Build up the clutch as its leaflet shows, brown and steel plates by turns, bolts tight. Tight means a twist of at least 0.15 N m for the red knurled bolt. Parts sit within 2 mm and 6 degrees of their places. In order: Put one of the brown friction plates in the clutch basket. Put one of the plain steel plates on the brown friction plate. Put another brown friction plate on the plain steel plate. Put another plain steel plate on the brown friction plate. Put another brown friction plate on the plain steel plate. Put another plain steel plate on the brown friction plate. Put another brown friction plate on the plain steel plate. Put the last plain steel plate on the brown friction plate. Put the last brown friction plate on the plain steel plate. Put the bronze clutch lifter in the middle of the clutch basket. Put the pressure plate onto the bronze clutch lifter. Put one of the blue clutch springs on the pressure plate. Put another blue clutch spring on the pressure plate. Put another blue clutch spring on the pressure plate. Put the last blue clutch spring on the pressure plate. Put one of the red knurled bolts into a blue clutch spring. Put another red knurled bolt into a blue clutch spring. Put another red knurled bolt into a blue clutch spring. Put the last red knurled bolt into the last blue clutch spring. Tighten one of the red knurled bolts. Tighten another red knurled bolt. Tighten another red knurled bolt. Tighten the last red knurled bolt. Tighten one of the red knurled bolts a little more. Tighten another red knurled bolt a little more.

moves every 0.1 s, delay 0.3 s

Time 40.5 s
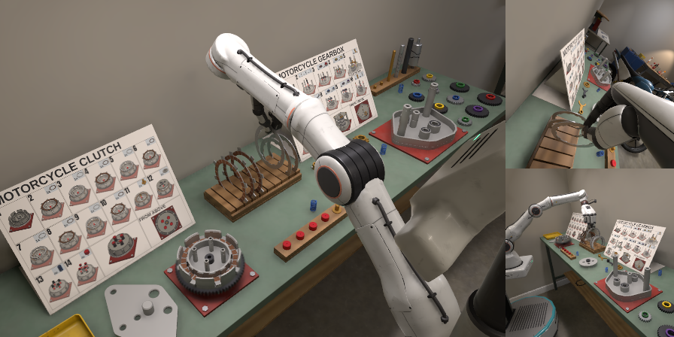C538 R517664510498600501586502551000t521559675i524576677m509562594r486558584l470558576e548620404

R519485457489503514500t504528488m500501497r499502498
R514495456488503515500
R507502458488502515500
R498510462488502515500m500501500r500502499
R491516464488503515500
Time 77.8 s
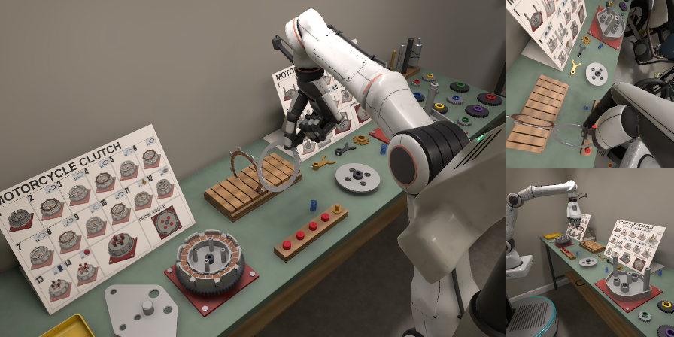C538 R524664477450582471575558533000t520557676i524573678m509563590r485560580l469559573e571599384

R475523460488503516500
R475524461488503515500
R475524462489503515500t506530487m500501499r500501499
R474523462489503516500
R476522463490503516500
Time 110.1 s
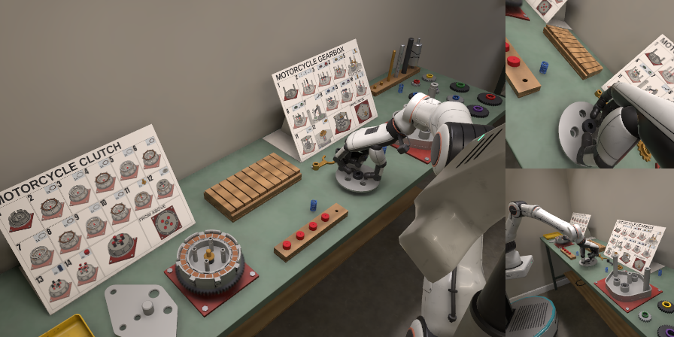C538 R582716513500600500411500545019t524538655i525595656m509562605r486557594l470555585e597614408

Ri501495501
Rt500505499i500498499r500500499l500500499
Rt501511497i501493497m500500496r500500496l500501497
Rt501517495i502488494l501500496
Rt501516494i502487493m500500495r500500496l501501496
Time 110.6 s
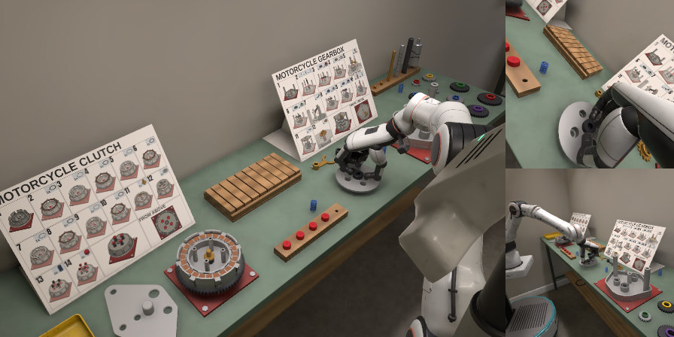C538 R582716513500600500411500545017t524537655i525588657m509562605r486557594l470555585e597614408

R497494497t502517494i503485493m500500495r500500496l501501496
R493485492500501500500r500500496l501501497
R485476485500502500500m500500496r500501496l500501497
R474473476500503500500m500500496r500501496l500501497
R466473471500503500500
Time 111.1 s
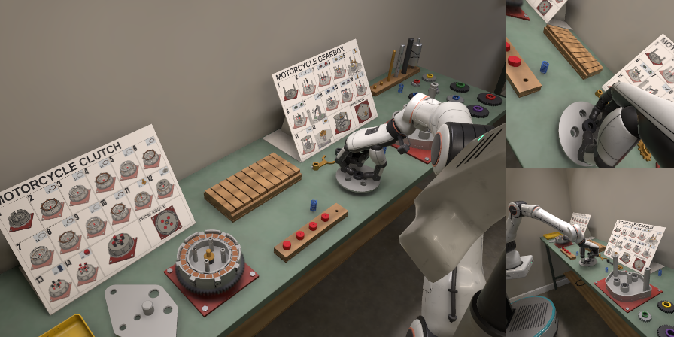C538 R582715513500600499411500545013t524541654i526588656m509562598r486557588l470557579e596613406

R464473470500503500500m500500496r500501496l500501497
R464472471500504500500
R463469471500504500500m500501497r499501497l500501498
R463468472499503500500
R464470473499503500500m500502498r499502499
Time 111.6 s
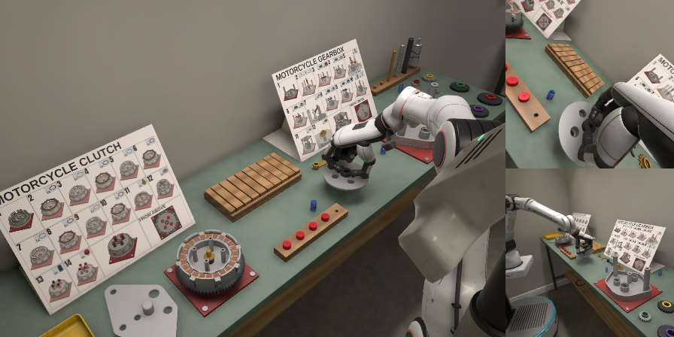C538 R566702499500600500414500551013t524541654i526588656m509562592r486558582l469558574e588600388

R464471471499503501500
R465472470500503501500
R466474468500504500500
R466476467499504500500
R464480465499503501500
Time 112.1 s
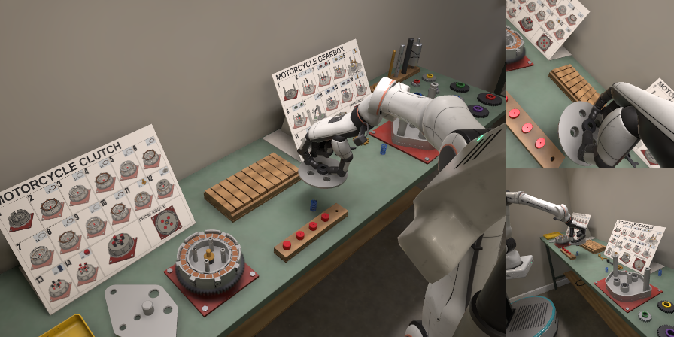C538 R548688486500600500417500556014t524541654i526588656m509564589r485560580l469559573e584594372

R462486464500503501500
R461492464500504500500
R461497464499504500500
R461503465499503501500
R461507467500503501500
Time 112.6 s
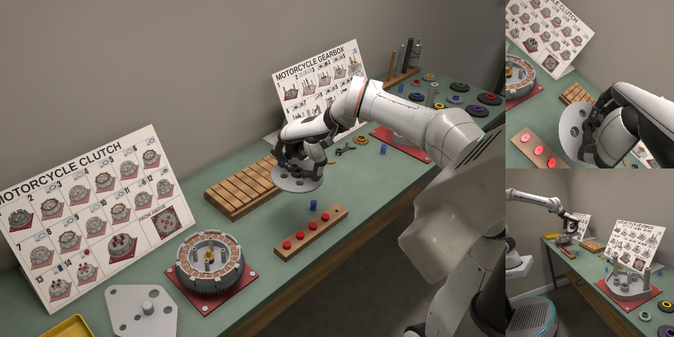C538 R526677466500600501422500563014t524541654i526588656m509564589r485560580l469559573e585591351

R460508467500504501500
R460508466500504501500
R460508465500503501500
R459508464500503501500
R460509466499504501500
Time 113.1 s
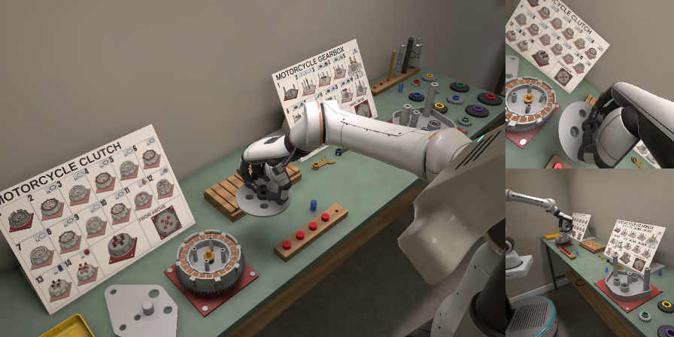C538 R504680448501600500427501568014t524541654i526588656m509564589r485560580l469559573e588591345

R461508468499504502500
R466508473499503502500
R473510478500502501500
R483510485500502501500
R494508493499501501500
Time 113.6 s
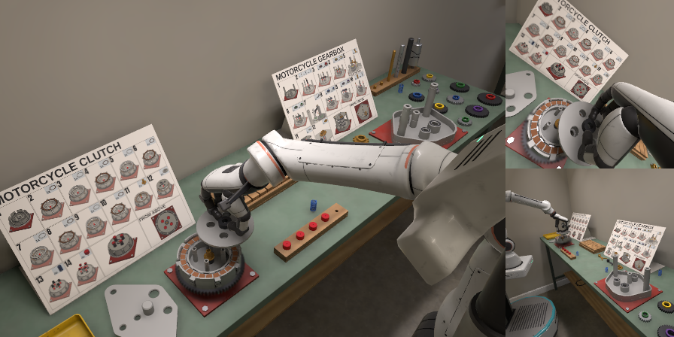C538 R481686430501600500432500573014t524541654i526588656m509564589r485560580l469559573e586591349

R500504498
hold
hold
hold
hold
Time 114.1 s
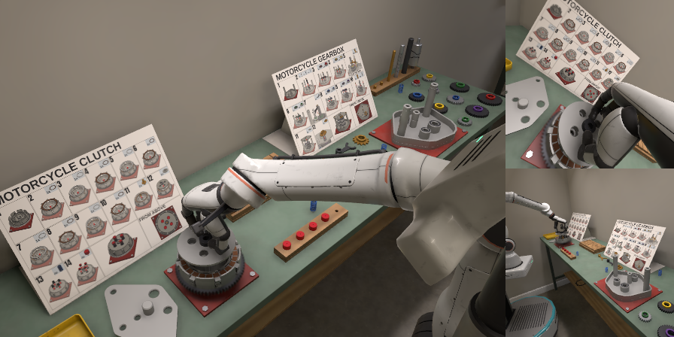C538 R475690424500600500433500575014t524541654i526588656m509564589r485560580l469559573e583591350

hold
R503498501
hold
R502498501
hold
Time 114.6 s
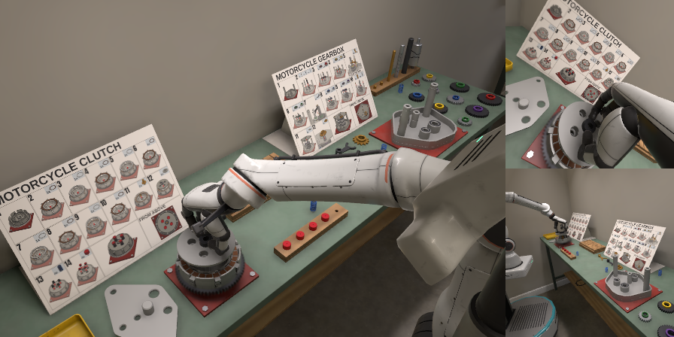C538 R475690424500600500433500575014t524541654i526588656m509564589r485560580l469559573e583591350

hold
hold
R502502499501499501500
R503507499501498501500
R503511500501498500500
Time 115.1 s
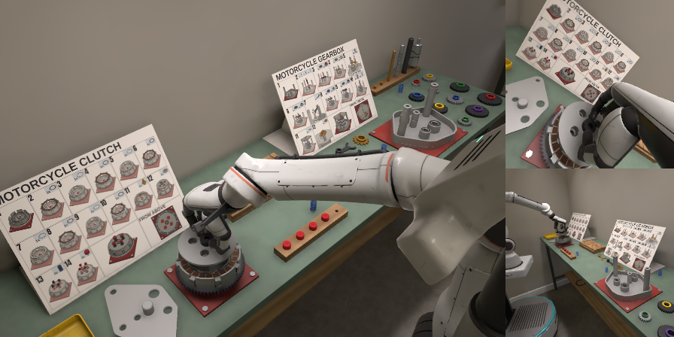C538 R475690425500600500433500575014t524541654i526588656m509564589r485560580l469559573e583591350

R502513501
R501514500
R501514499
R501510499
R501505500
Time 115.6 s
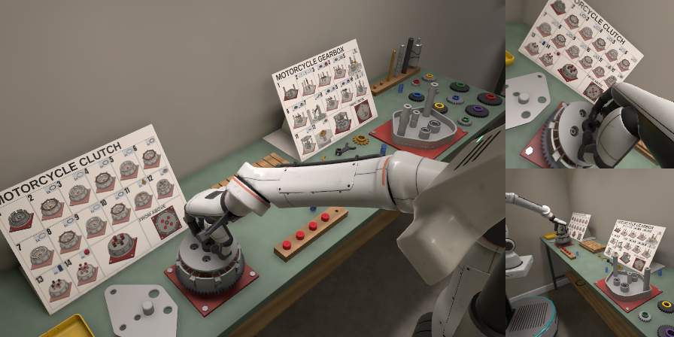C538 R476697425500600501432499573014t524541654i526588656m509564589r485560580l469559573e582591351

hold
hold
hold
Rt503515494i502486494r500501499
R501500500t501507497i500493497
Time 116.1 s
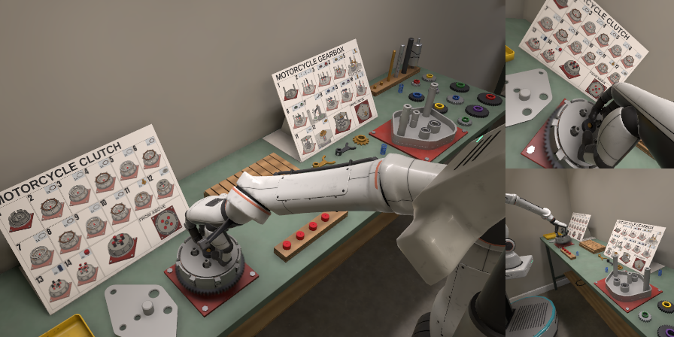C538 R476700425500600501432499573014t524541654i526588656m509564589r485560580l469559573e581591352

Rt499500500i500499500r500499500
R501499499t499499500i500501500r500499500
R502499499t499499500i500501500
R502498499t500498500i500502500
R502497500t500497500i500503499
R501493500t499495500i499508499m500498507r500499502l500499502
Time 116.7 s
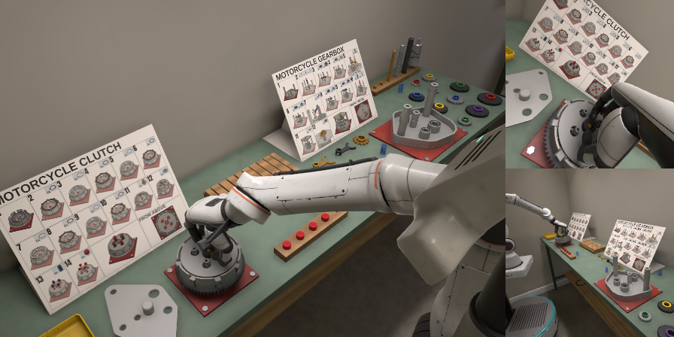C538 R475700425500600501432499573017t524539655i526590657m509564589r486560580l469559573e581591352

R502489501t499497500m500499508r500498509l501497507
R508486506500504500500t500499500i499504500m500500508r500500507l501498505
R517485513500509500500m500500508r500499504
R527488521500513500500m500499507r500500503l501498504
R536493527500517500500i499499500m500499506
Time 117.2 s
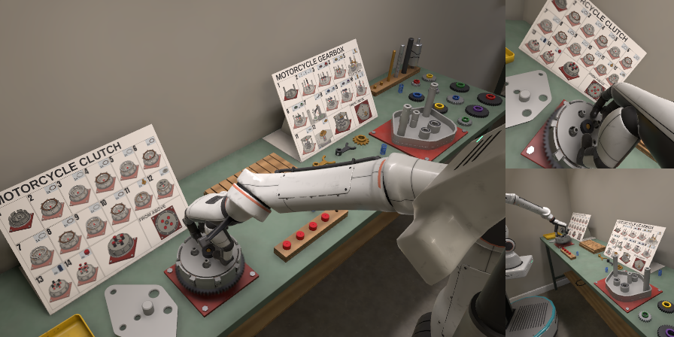C538 R476698425500600501432499573024t523535655i525598656m509563595r486558584l469557576e582591351

R539496530500519500500r500500503
R539497532500519500500r500500503l500500502
R538498532500519499500r500500503
R538499531500519499500r500499502l500501502
R538501531501519499500
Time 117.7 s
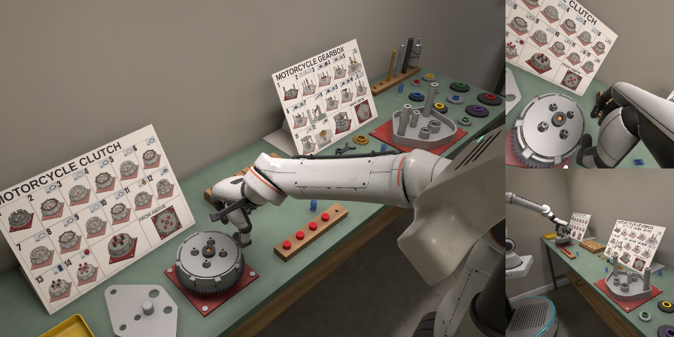C538 R493692438499600501456499590024t524535655i524598656m509562605r486558591l470554582e587591348

R539503532501519498500
R538507530501519498500
R539511529501519499500
R538514529501519499500
R537516530501519499500
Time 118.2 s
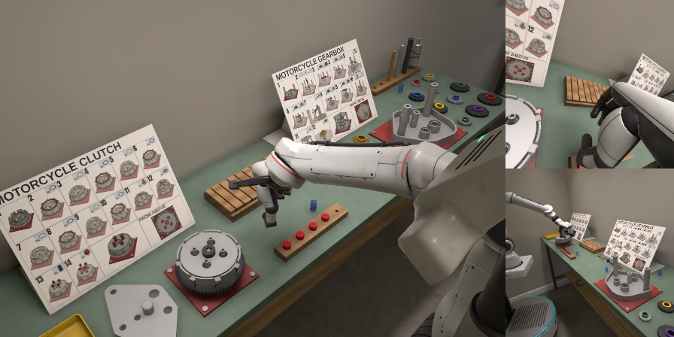C538 R513693455499600500490500600024t524535655i524598656m509562605r486557593l469555585e585591350

R537517530501519498500
R538517529501519498500
R537516528501518499500
R534515525501517499500
R525515517501513499500
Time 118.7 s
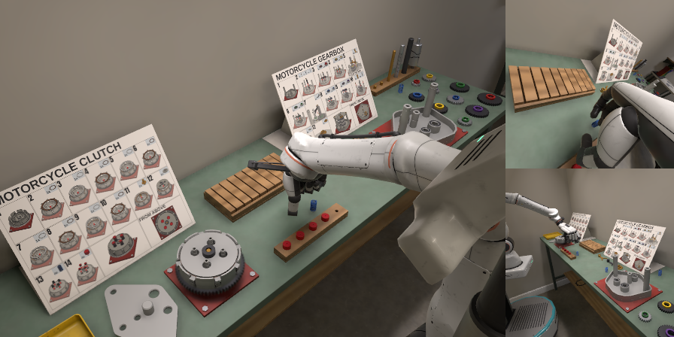C538 R533701471499600500525500597024t524535655i524598656m509562605r486557593l469555585e579592360

R514515509501507499500
R506511504501503499500
R502505501
hold
R500500499
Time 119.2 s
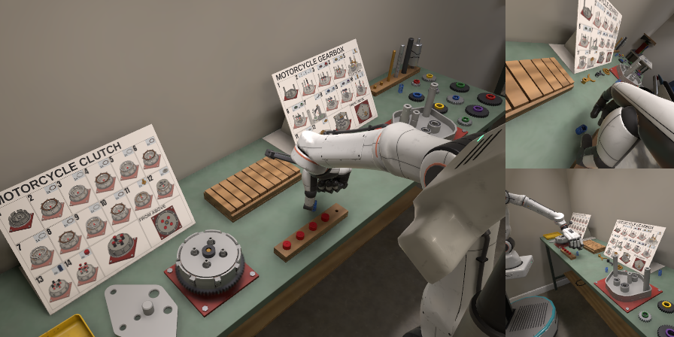C538 R547710481499600500547501589024t524535655i524598656m509562605r486557593l469555585e576594369

hold
hold
hold
hold
hold
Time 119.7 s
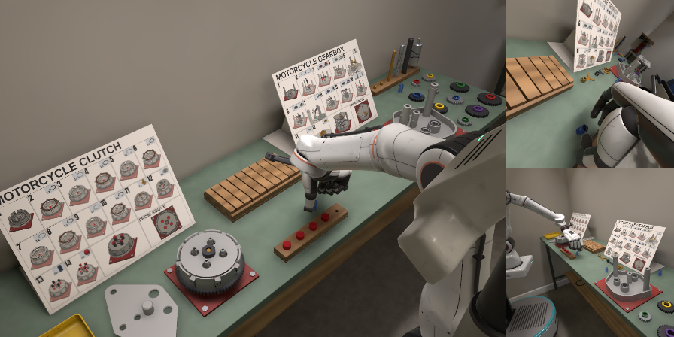C538 R546710481500600501547500588024t524535655i524598656m509562605r486557593l469555585e575594369

R500499499
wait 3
R500509499t500505500i500496501
R500517500
R500516500t500502500i500499500
R500508500t501503499i501497498m500500499r500500499l501500499
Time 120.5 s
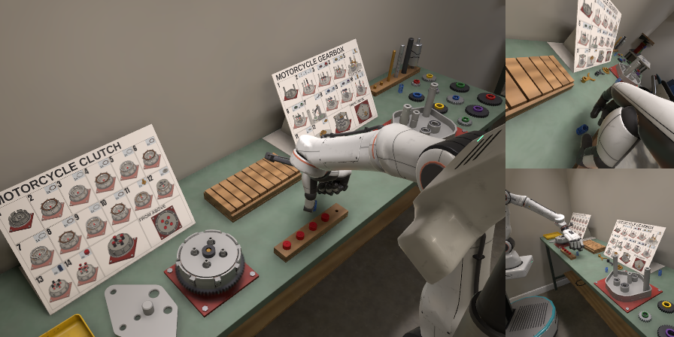C538 R546711481500600501547500588023t524535655i524597656m509562605r486557593l469555585e575594369

R501503499500500500500t500499500i500498500m499500500r500500501l501500500
Rt500500499i500497500m499500500r499500500
Rt500506498i501492498m500500497r500501497l500501498
Rt500501500i500498499m501500500r500501500l500501500
Rt500500501i500499501m500500502r500500501l500500501
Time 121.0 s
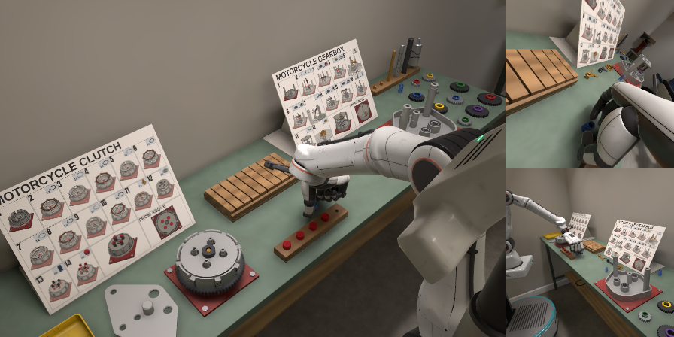C538 R546717481500600500547500588017t524539654i524593656m508562605r486557594l470555584e574595372

Rt500502502i500497502
hold
Rt500505500i500494500
Rt500505500i501494500
Ri501494500
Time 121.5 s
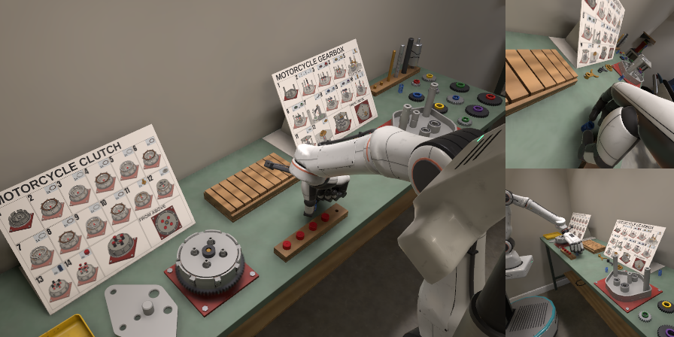C538 R546717481500600500547500588010t524543655i525588657m509561605r486557594l470556585e574595372

Rt500503500i501494499
Rt500500499i500498498
Rt501503497i501496497m500500496r500500497l501500497
Rt501506496i501494496r500500496l501501496
R499498499i501494497m500500495r500500496
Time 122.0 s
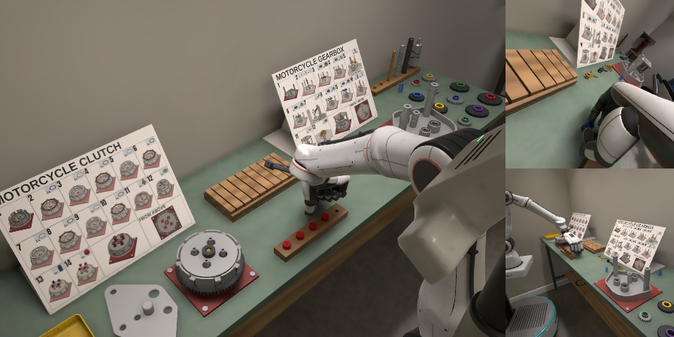C538 R546717481500600500547500588003t524547655i526582657m509561605r486557594l469556585e574595372

R495491495500499500500t501507498i501493497m500500495r500500496l501501496
R488482489500497500500r500500496
R480475480500494500500m500500496r500501496l501501497
R473471473501492500500m500500496r500501496l500501497
R470469469501492500500m500500496r500501496l500501497
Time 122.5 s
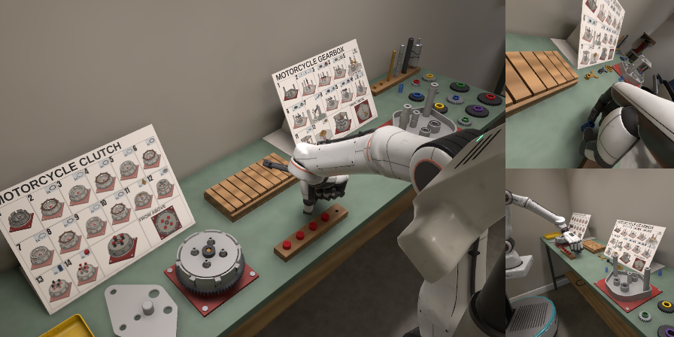C538 R543713479500600500545500589002t524548654i526581656m509562598r486557587l470557578e575594369

R468468469500491500500m500500496r500501496l500501497
R467470468499491500500m500501496l500501497
R466472468499491500500r499502498
R466475467499491500500m500502498r499502498
R465479466499491501500
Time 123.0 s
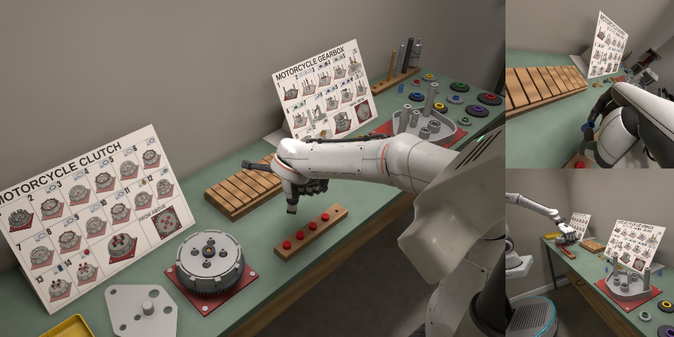C538 R527697463500600503531497595002t524548654i526581656m509562591r486558581l469559574e581591355

R463484464499490501500
R463490463499490501500
R462495462499491500500
R461499461499491500500
R461502462499491501500
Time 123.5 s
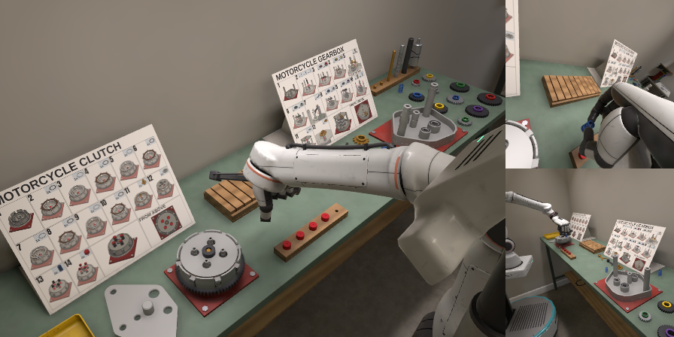C538 R507687445500600504514496599003t524548654i526581656m509564589r486560580l469559572e586591349

R463504464499491501500
R471506472499493501500
R481508481498495501500
R491508491498497501500
R498506497
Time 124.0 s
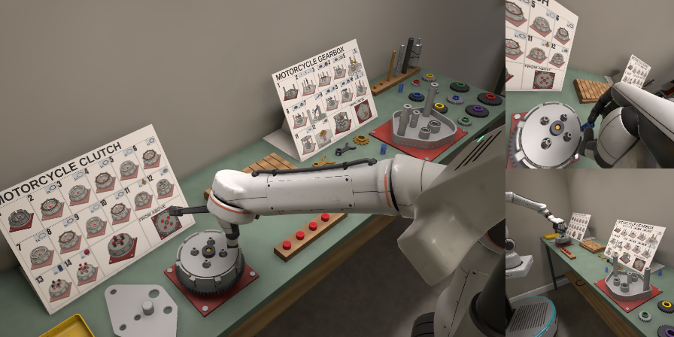C538 R488688427500600505500495600003t524548654i526581656m509564589r486560580l469559572e583591350

R501503500
hold
hold
hold
hold
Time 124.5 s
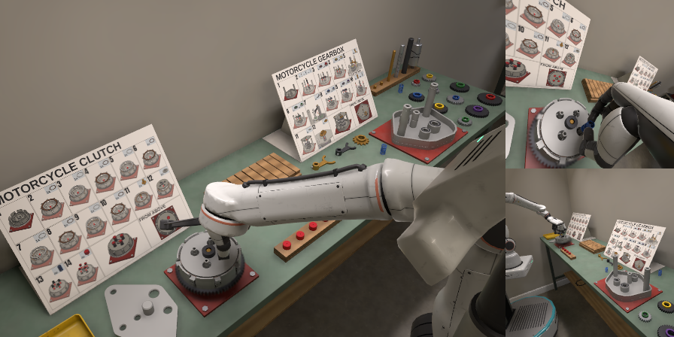C538 R484691423499600504497496600003t524548654i526581656m509564589r486560580l469559572e581591351

hold
hold
R502499501
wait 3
R500509499
R500519499
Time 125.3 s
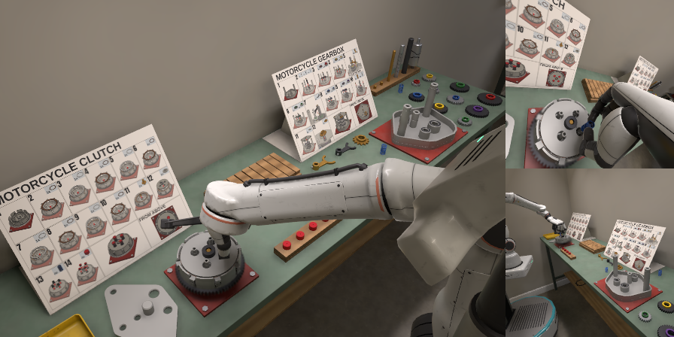C538 R485691424499600504497496600003t524548654i526581656m509564589r486560580l469559572e581591351

R500522500
R501518500
R501510500
R501503500
hold
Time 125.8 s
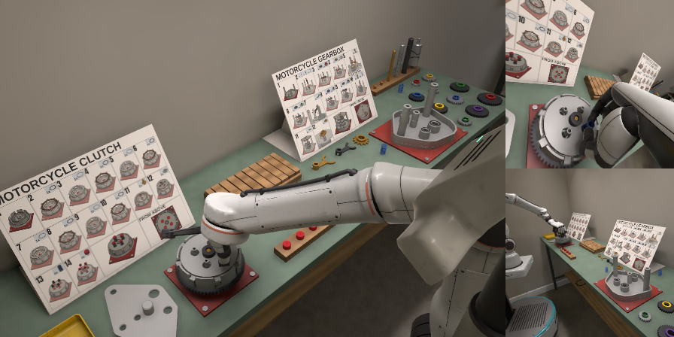C538 R484699424500600504497496600003t524549654i526581656m509564589r486560580l469559572e578591352

hold
Rt501503499i500496499
R501500500t500499500i500499500
Ri500501500
R501499500t500499500i500502499
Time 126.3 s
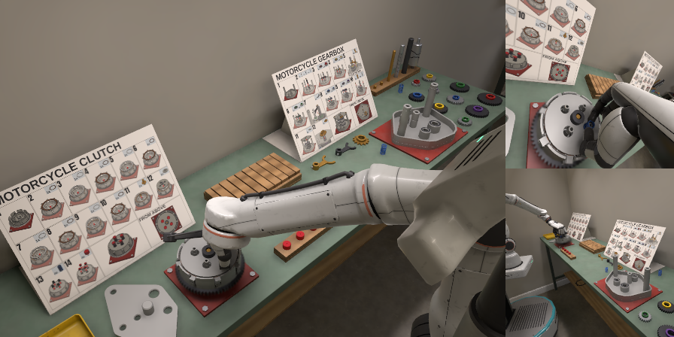C538 R484700424499600504497496600003t524549654i526581657m509564589r486560580l469559572e577591352

R502498500t500498500i500502499
R502496500t500497500i500502500
R502493500t500492500i499509500m500499506r500500504l501498503
R503488500t500495500i499508500m500499508r500498505l501496505
R507480506500499500500m500500508r500496506l501498507
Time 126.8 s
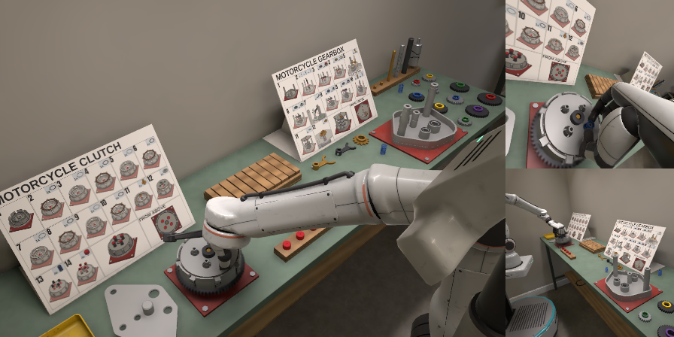C538 R485700424499600504497496600007t524546654i526584656m509564589r486560580l469559572e577591352

R513474513500497499500m500500508r500498507l500499505
R521470522501494498500m500499507r500500506
R527468528501493498500m500500503r500501505l500500502
R531470532501492497500m500500503r500500503l501500502
R534475534502492497500m500500502r500500503l501500502
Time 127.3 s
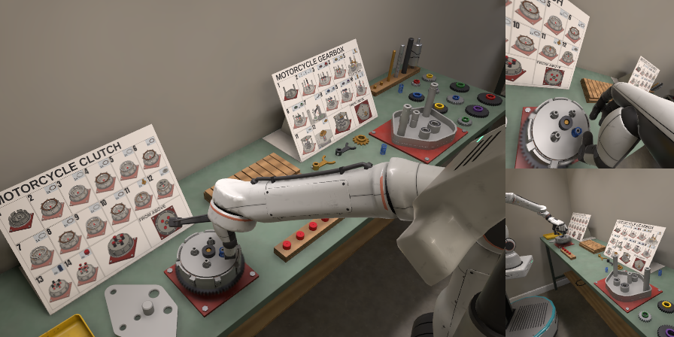C538 R488690428500600504493496600016t524540654i525592656m509563601r486557589l469556580e582591351

R536484536502492498500l501500502
R538490537502492498500r500500501l500500502
R538495537503493497500m500500501
R537497536503493497500
R537499536502492497500
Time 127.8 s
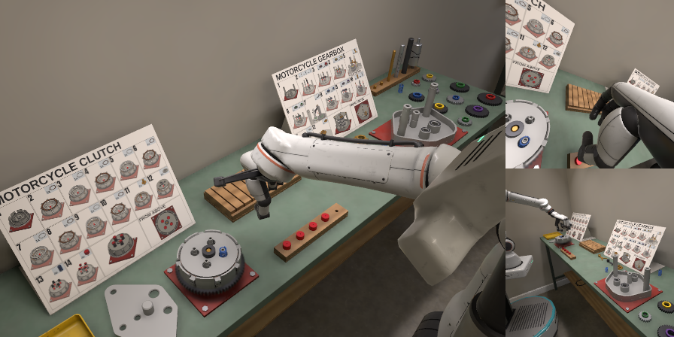C538 R506678446504600506477495597016t524540654i525593657m509562605r486557594l470556583e591591344

R538499536502492497500
R540500537503493497500
R540502538503493498500
R538502538502493498500
R537501539502493497500
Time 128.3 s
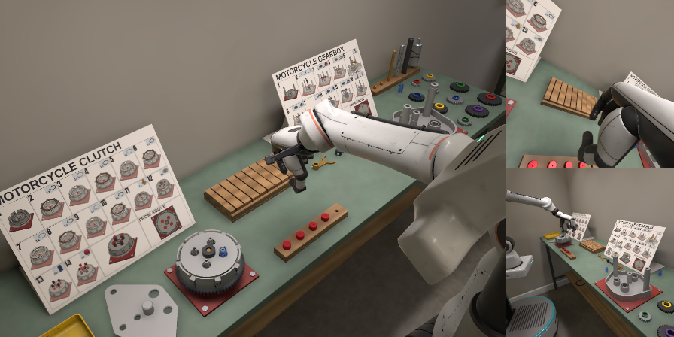C538 R527677466508599509462495592016t524540654i525593657m509562605r486557594l469556584e589591343

R537500539503492497500
R539500540503492497500
R540501540502493497500
R539502539502493497500
R538502538503492497500
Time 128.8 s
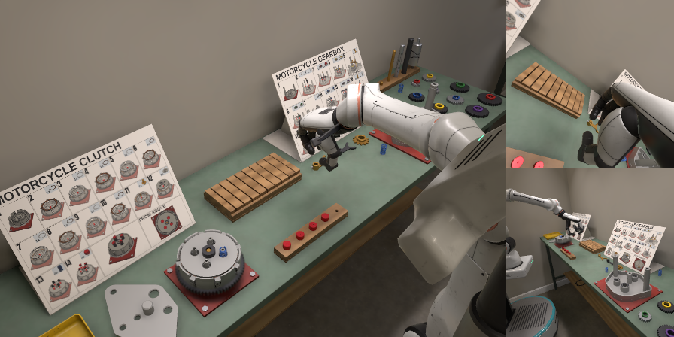C538 R550677490511598514447494585016t524540654i525593657m509562605r486557594l469556584e584591356

R537500538503492497500
R536499537502492498500
R537499536502493498500
R539498537502493497500
R539498536502492497500
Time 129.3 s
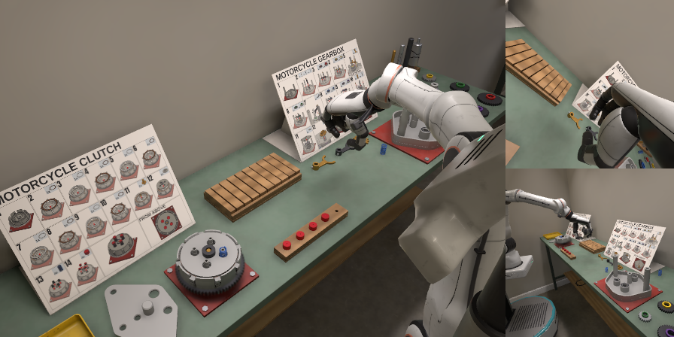C538 R568678509513598517436495577016t524540654i525593657m509562605r486557594l469556584e585594372

R539502535503492497500
R538508534503492498500
R536516533502492497500
R535525531502492497500
R531533526503492497500
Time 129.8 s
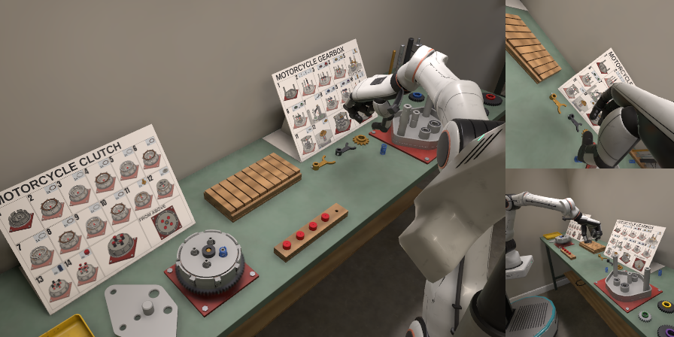C538 R591679531515596523424496565016t524540654i525593657m509562605r486557594l469556584e593605397

R528538522503492497500
R523540520503493497500
R519541520502493498500
R514536515502495498500
R508528508502497499500
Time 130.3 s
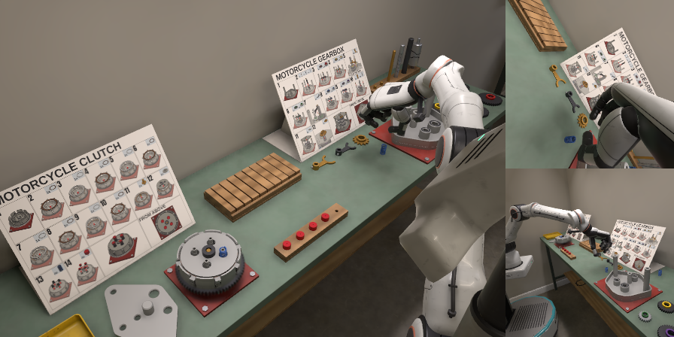C538 R608697546516595527414499552016t524540654i525593657m509562605r486557594l469556584e603623415

R502514502
R500505500
R499501499
hold
hold
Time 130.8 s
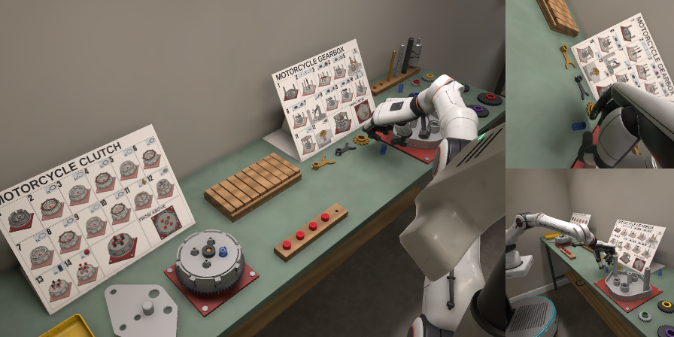C538 R612710551515594530412500547016t524540654i525593657m509562605r486557594l469556584e606632421

hold
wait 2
R499498497
hold
hold
R499499499
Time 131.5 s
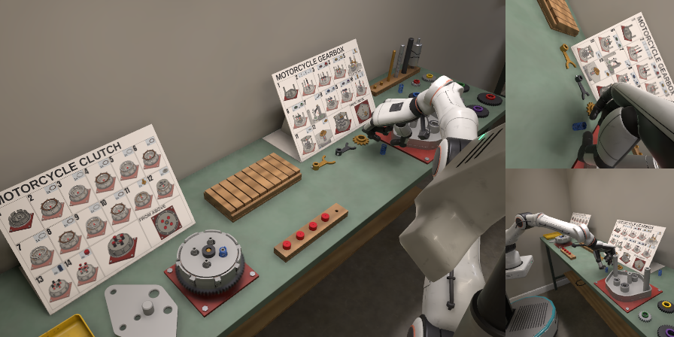C538 R612710550516594530412500547016t524540654i525593657m509562605r486557594l469556584e606632421

hold
R499500499
R500507500
R500514500
R500514500
R500507499
hold
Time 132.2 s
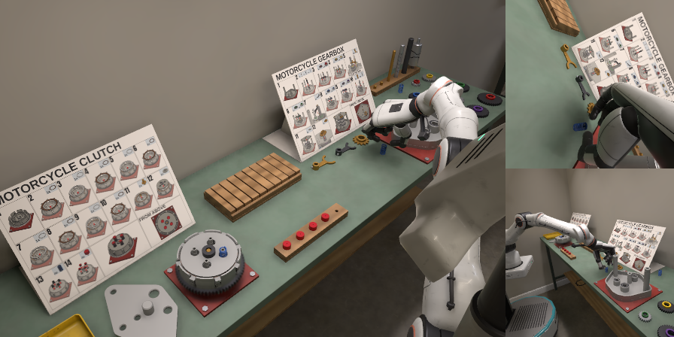C538 R612713551516594530412500547016t524540654i525593657m509562605r486557594l469556584e606633422

hold
hold
R499499499
Rt501502500i500498500
Rt500505500i500495500
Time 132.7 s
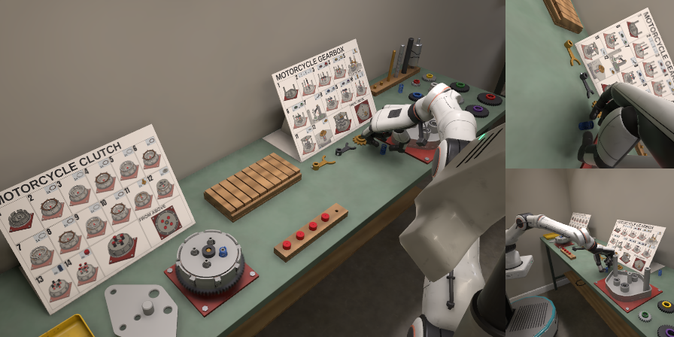C538 R612716551516594530412500547016t524540654i525593657m509562605r486557594l469556584e606633422

hold
Rt500503500i500495500
Ri501495500
Rt501502500i501495500
Rt500503501i500495500
Rt500503501i500495500
